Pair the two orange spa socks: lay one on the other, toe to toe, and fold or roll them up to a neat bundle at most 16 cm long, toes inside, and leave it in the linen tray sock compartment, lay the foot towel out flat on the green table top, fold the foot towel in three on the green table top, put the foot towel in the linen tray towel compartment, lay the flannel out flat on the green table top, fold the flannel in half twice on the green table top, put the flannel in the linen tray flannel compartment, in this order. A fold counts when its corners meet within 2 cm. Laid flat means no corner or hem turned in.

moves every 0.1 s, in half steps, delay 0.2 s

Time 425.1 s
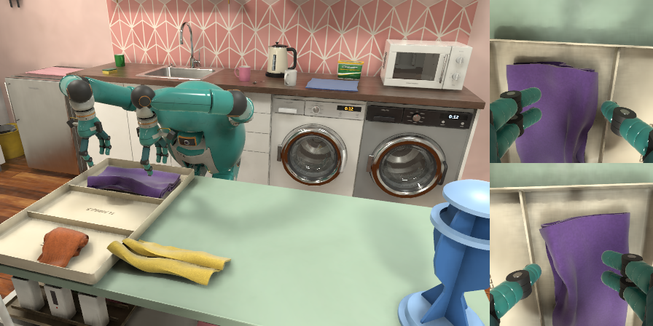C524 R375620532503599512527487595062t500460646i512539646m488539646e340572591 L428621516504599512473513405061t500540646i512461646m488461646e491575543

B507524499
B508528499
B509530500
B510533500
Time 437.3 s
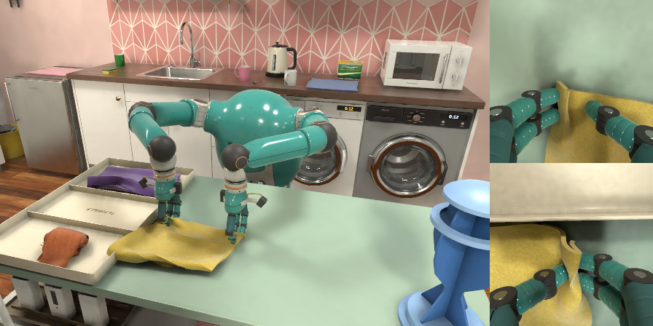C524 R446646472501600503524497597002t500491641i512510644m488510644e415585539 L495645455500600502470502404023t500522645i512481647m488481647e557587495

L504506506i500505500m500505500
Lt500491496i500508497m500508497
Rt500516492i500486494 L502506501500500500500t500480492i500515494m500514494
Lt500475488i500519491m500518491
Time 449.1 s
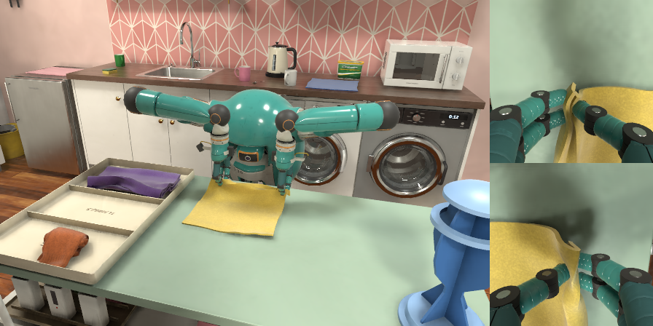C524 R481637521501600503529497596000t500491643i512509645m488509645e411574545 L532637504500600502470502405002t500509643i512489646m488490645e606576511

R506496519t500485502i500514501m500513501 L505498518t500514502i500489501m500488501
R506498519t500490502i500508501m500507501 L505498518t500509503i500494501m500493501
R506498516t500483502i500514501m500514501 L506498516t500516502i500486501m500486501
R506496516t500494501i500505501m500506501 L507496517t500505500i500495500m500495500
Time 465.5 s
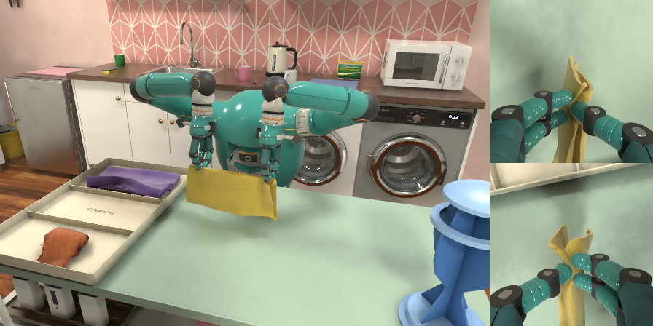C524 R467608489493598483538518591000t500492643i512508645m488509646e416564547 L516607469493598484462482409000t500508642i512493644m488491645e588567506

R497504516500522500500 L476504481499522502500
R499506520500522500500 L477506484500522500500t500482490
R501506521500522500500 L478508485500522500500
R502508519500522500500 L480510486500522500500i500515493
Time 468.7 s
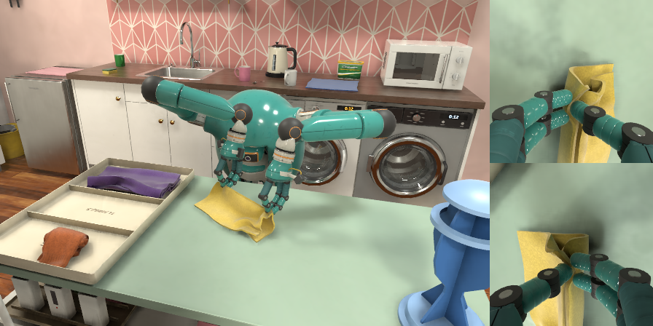C524 R485635512477595480572530563000t500492643i512507645m488508645e427564542 L520635472477595480428470438000t500507642i512493645m488491645e603581507

R523512520496500505500 L525514521495500506500
R523512520496500505500 L526512519497500505500
R522510519497500505500 L521510517498500504500
R518508518497500505500 L517508515496500503500
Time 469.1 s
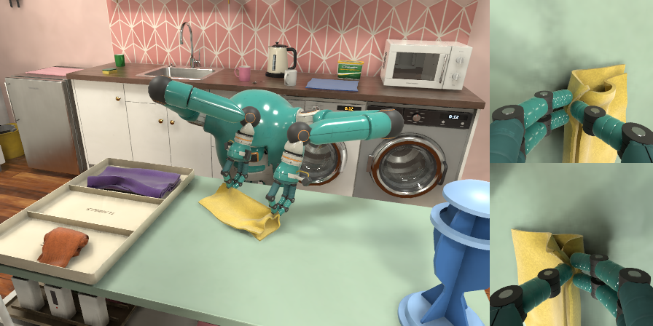C524 R490638517474594477571535561000t500493643i512507645m488508645e433564540 L525639477473593476429464439000t500507642i512493645m488491645e611582512

R515506514496500503500 L515506514496500503500
R512504512496500503500 L514504513498500504500
R511502510 L511502510
R510502507499500502500 L509502504499500502500
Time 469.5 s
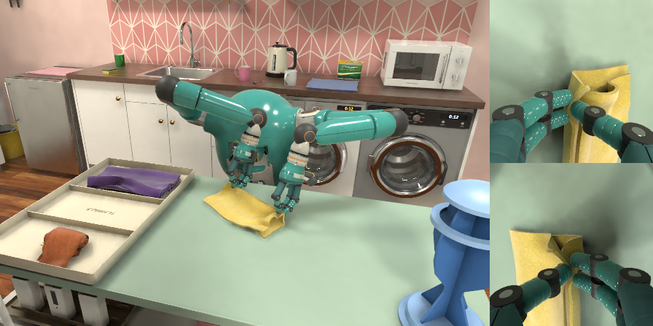C524 R494640520471592474570539560000t500493643i512507645m488508645e439563539 L529640480471592474430461440000t500507642i512493645m488491645e616583517

L505500503
L502500501
hold
hold
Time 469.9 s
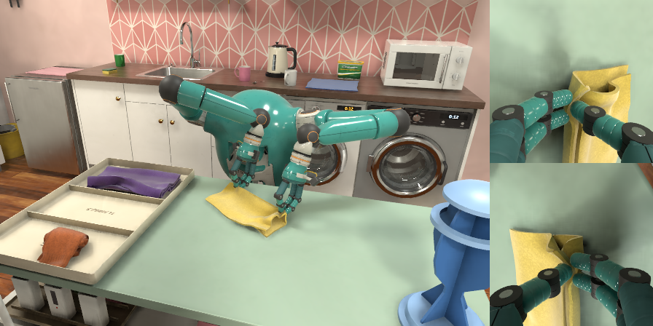C524 R495640521470592474569540560000t500492643i512507645m488508645e442563538 L530640481469592474431460440000t500507642i512493645m488491645e619583519

R496494498499500502500 L497496496499500502500
R493488496 L495490496496500503500
R490484493496500503500e497484510 L491482491496500503500
R487480489496500505500 L488476488496500505500
R483472485494500508500 L483472485495500506500
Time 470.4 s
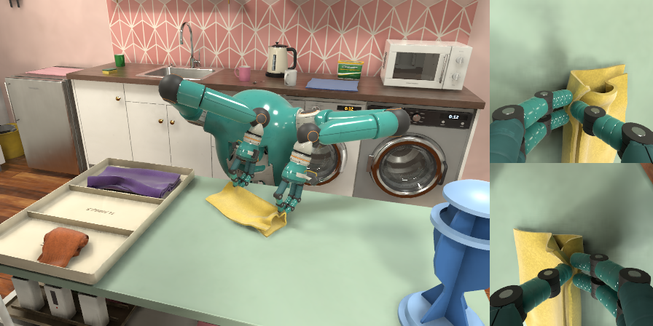C524 R495639521469591473569541560000t500493643i512507645m488508645e442562539 L530639481469591473431459440000t500507642i512493645m488491645e619583519

R478468481494500508500i500484493 L479470483494500508500
R475464479494502508500 L476466481493500510500
R473462478491500509500 L473464478491500509500
R471462477490500511500i500484492m500483491 L472462475491500509500e486488493
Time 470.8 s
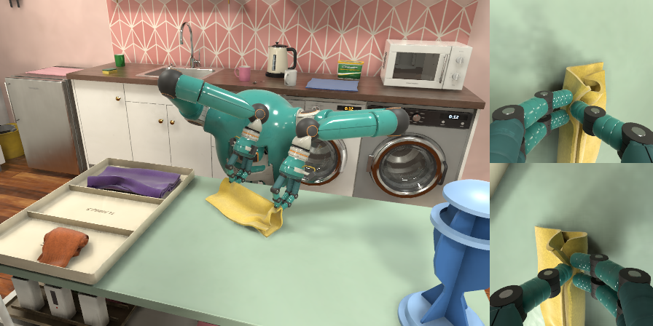C524 R491633518465589470567546559000t500492643i512507645m488508645e441558541 L526634477465589470433453442000t500507642i512493645m488491645e618582518

R472462475493500510500 L472460475491500509500
R470462474493500510500 L470460474491500509500
R470464474491500509500m500483492 L470466474493500510500t500481490
R470470474491500509500 L470470474493500510500m500517492
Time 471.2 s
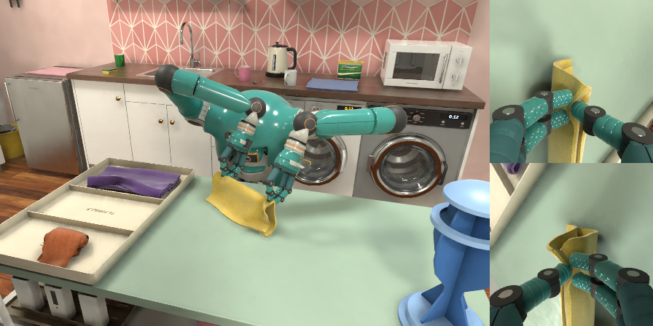C524 R485625512459584465563554556000t500492644i512507645m488508645e438555544 L520625472459584464436446445000t500508642i512493644m488491645e615580516

R469474472490500511500 L468472473490500511500
R467478468490500511500e493488510 L466476470490500511500
R467480466491500509500 L466480465493500510500t500481489
R467482466494500508500 L466482465494500508500m500518492
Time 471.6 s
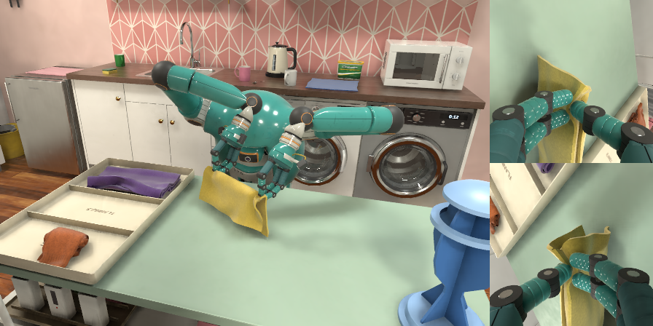C524 R478618506454579459559562552000t500492644i512506645m488508645e435553547 L513618466453578460441438449000t500507643i512493645m488491645e611580513

R466484465494500508500 L466486465492500507500
R466484465 L467486466i500515492
R468486469 L469488467
R473490473 L472488471499500502500
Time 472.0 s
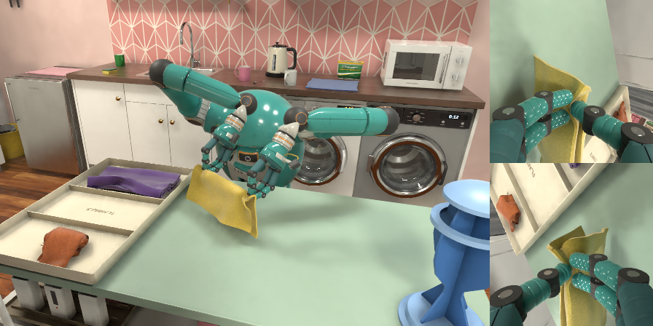C524 R471614499449573455555568549000t500492644i512506645m488508645e433552548 L505614459448573456445432452000t500507643i512493645m488491645e606580509

R480494477 L479492474
R485496481 L486494480
R489498486 L489498486
R493500492 L495500493
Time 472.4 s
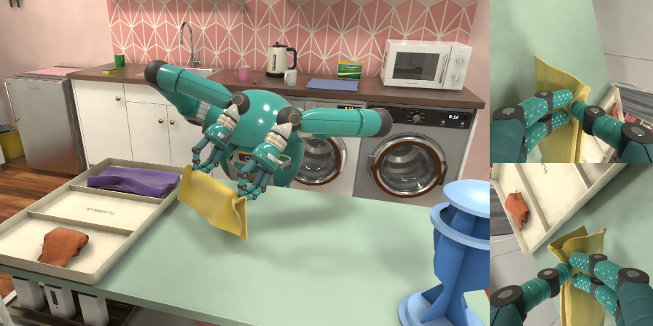C524 R465612492448573455555568548000t500492644i512506645m488508645e429553549 L500612452447572455445431453000t500507643i512493645m488491646e599580506

L499500497
hold
hold
hold
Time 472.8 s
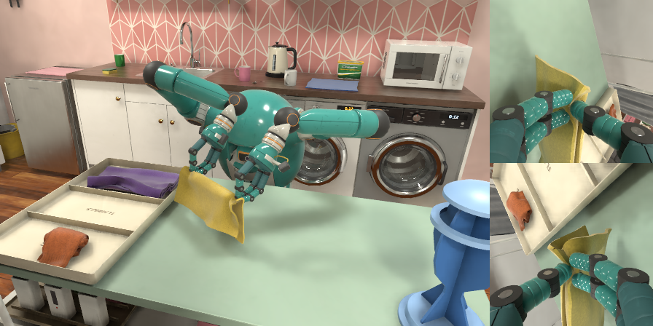C524 R464612490448573455555568548000t500492644i512506645m488508645e428553549 L498612450447572455445431453000t500507643i512493645m488491646e597580504

hold
hold
hold
hold
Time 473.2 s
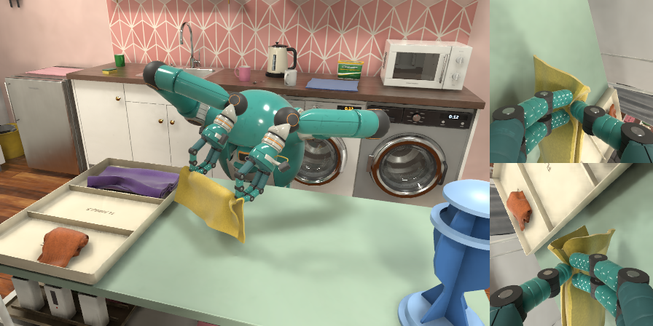C524 R464612490448573455555569548000t500492644i512506645m488508645e428553549 L498612450447572455445431453000t500507643i512493645m488491646e597580505

R502504501 L501502498
R504508502 L503506499
R504510502 L504512500
R506512501 L505516503
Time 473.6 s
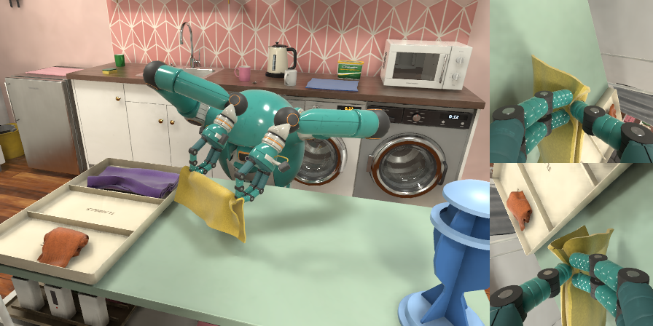C524 R464612490448573455555569548000t500492644i512506645m488508645e428553549 L498612450447572455445431453000t500507643i512493645m488491646e597580505

R508516502 L508516502
R507518504 L510516503
R512518503 L514516503
R516518503 L517518502e516500508
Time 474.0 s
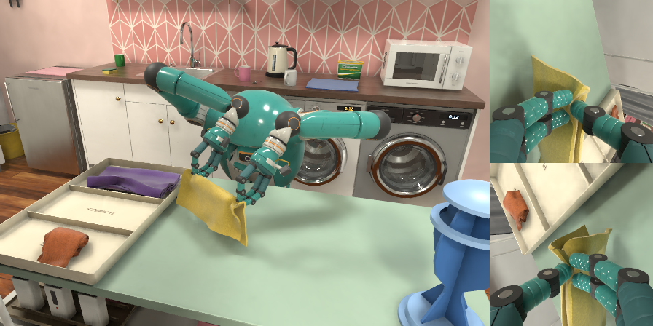C524 R465615491448573455555569548000t500492644i512506645m488507645e429555547 L499615451447572455445431453000t500507643i512493645m488491646e599581505

R521516503 L521516502
R523516502 L528514502
R530516503 L532516502
R534514503 L534514503
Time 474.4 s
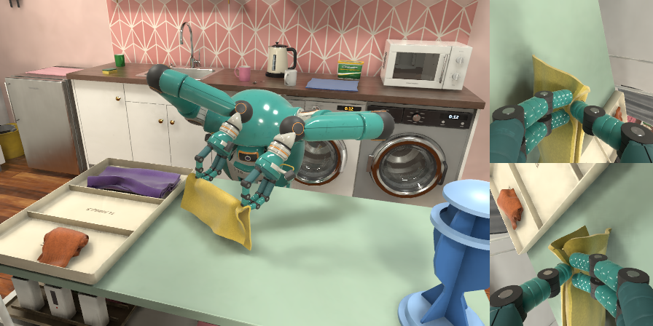C524 R468618491448573455554569548000t500492644i512506645m488508645e432556545 L503618451447572455445431453000t500507643i512493645m488491646e602582506

R533514505e535500493 L536514504
R532514507 L533514505
R533512510 L531514509
R533512514 L531514510
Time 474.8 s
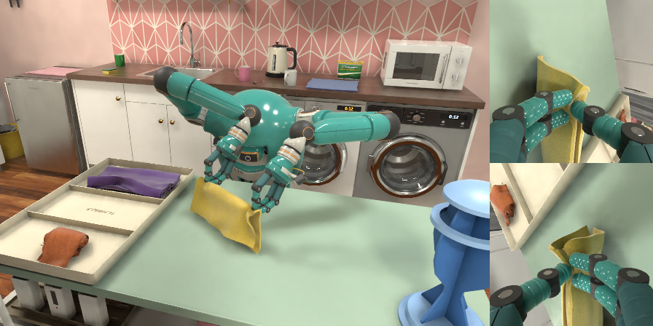C524 R475622492448573455555569548000t500492644i512506645m488508645e438557543 L510621452447572455445431453000t500507643i512493645m488491646e608583510

R531512515 L530514512
R528512516 L528512516
R525514517 L527512518
R524516519 L524514519
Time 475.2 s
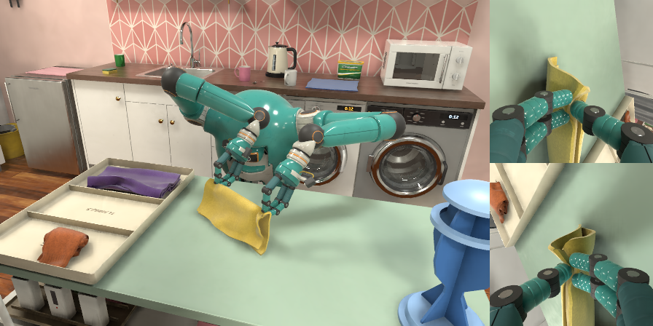C524 R482624495448573455555569548000t500492644i512506645m488508645e445557541 L517624454447572455445431453000t500507643i512493645m488491646e614584514

R523516520 L523516520
R521516521 L523516520
R521516521 L523518520
R521518521 L522520519
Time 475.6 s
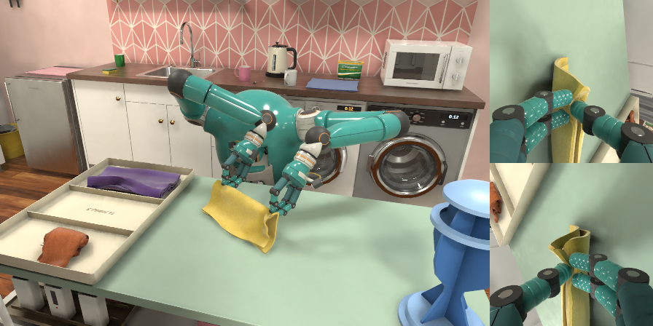C524 R488628499448573455554569548000t500492644i512506645m488507645e449559540 L522627458447572455445431453000t500507643i512493645m488491646e619585519

R521520521 L522520519
R520520519 L522518519
R520522519 L521520521
R520520519 L520520519
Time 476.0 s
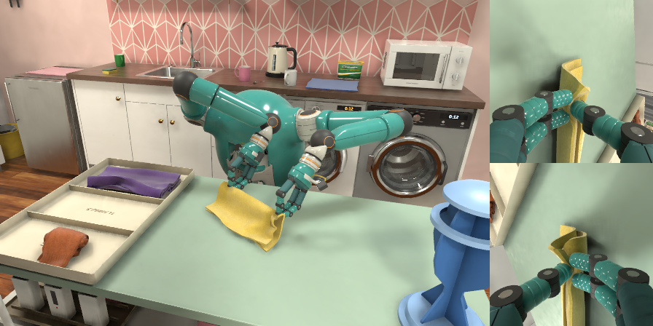C524 R492631503448573455555569548000t500492644i512506645m488508645e454560539 L527632463447572455445431453000t500507643i512493645m488491646e624585523

R521520521 L520520519
R519520520 L520518519
R517518520 L519516516
R515516519 L517514515
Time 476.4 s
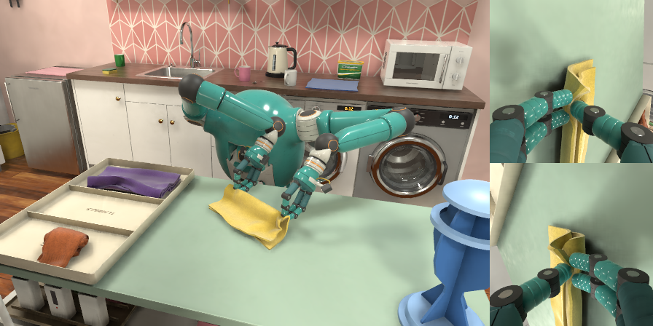C524 R497636508448573455555569548000t500492644i512506645m488507645e459562538 L531636467447572455445431453000t500507643i512493645m488491646e628585528

R514512516 L515512514
R514510511 L514510513
R513510511 L513510511
R511510510 L509508509
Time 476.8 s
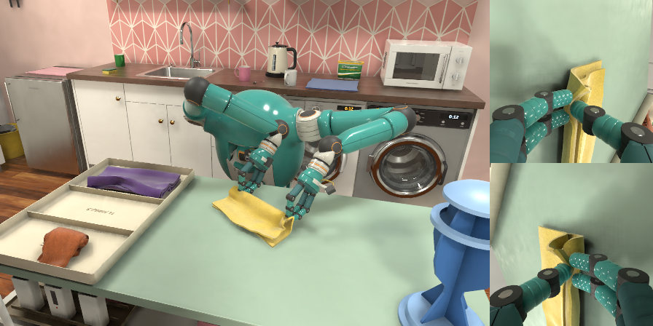C524 R500639511448573455554569548000t500492644i512506645m488507645e463564538 L535639471447572455445431453000t500507643i512493645m488491646e630585532

R507506508 L508506506
R506504505 L506504505
hold
L500502500
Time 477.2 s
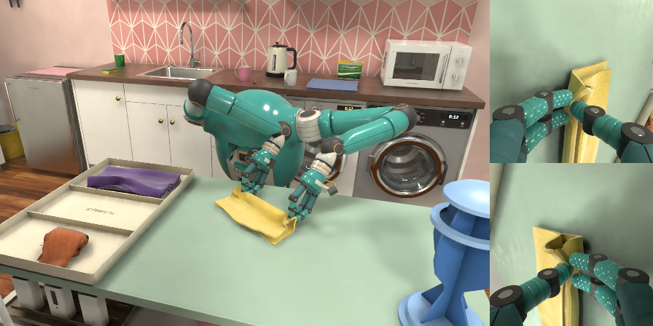C524 R502641513448573455555569548000t500492644i512506645m488507645e466565538 L537641473447572455445431453000t500507643i512493645m488491646e632585535

hold
hold
hold
hold
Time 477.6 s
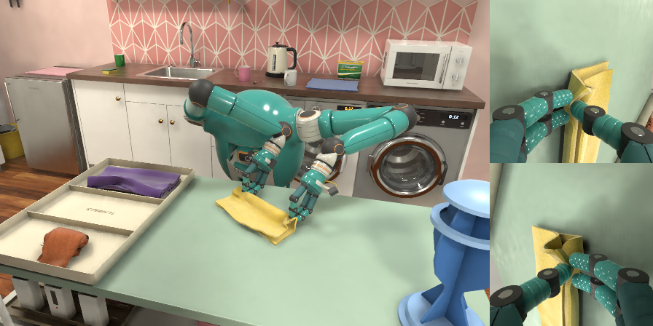C524 R503642514448573455555569548000t500492644i512506645m488507645e466566538 L537641473447572455445431453000t500507643i512493645m488491646e632585535

R501500503t500521488i500485493m500484492 L504500502t500481490i500515493m500517492
R505500504t500513493i500492496m500491496 L508498506t500489494i500508496m500510495
R509498509t500500499i500503500m500502500 L511496510t500502500i500498500m500499499
R512496512t500493502i500508502m500507502 L513494511t500509503i500492502m500494501
R517492515501500498500t500487502i500514502m500512502 L516492512502500496500t500514503i500487502m500489501
R519490516504500495500t500491501i500508501m500508501 L519490516505500494500t500510502i500491501m500492501
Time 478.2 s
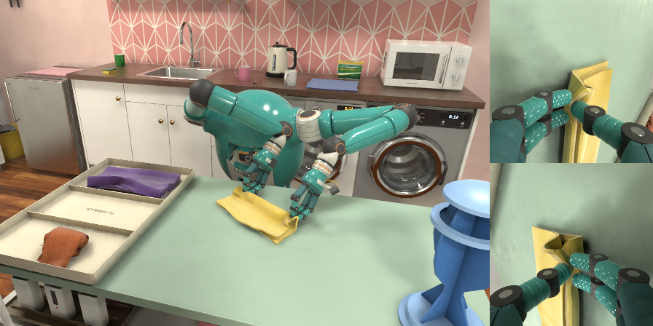C524 R504641515448573455555569548000t500491644i512507645m488509645e467565538 L538641475447572455445431453000t500508643i512492645m488491646e633584537

R517486515508500493500t500489500i500511500m500511500 L519486516509500491500t500511500i500489500m500489500
R514482513511500487500t500497500i500503500m500503500 L515482514510500489500t500503500i500496500m500496500
R511476510513500482500t500491500i500510500m500509500 L509476509514500485500t500508500i500491500m500491500
R505470504517500479500t500496500i500504500m500504500 L505472504517500479500t500504500i500496500m500496500
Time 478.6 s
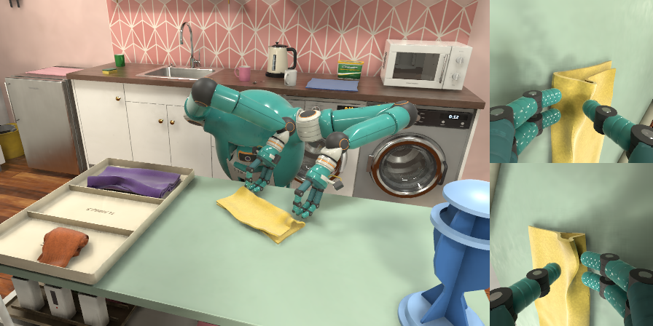C524 R507639518451576457557566550023t500480645i512519646m488519647e468565538 L543639478450576457443435450024t500522646i512481646m488480647e635583541

R496466498520500477500t500491500i500510500m500510500 L495466497520500477500t500509500i500491500m500491500
R489464490520500477500t500497500i500503500m500503500 L487464489521500475500t500503500i500496500m500497500
R482464482520502477500t500494500i500506500m500506500 L481464484521500475500t500505500i500494500m500495500e443490425
R476464477521502475500e428502502 L477466480521500475500i500497500
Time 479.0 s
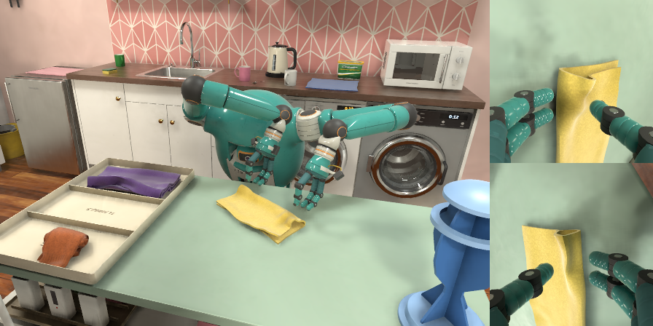C524 R509633520463587467565550557038t500472646i512527647m488527647e458563538 L544633479462586467435450443039t500529646i512473646m488473647e631583535

R474468476520500477500t500497500 L472470475519500476500
R472474475519500480500i500501500 L470478474518500477500
R477482480515500483500 L475484479516500481500
R481490484511500486500 L481490484511500486500
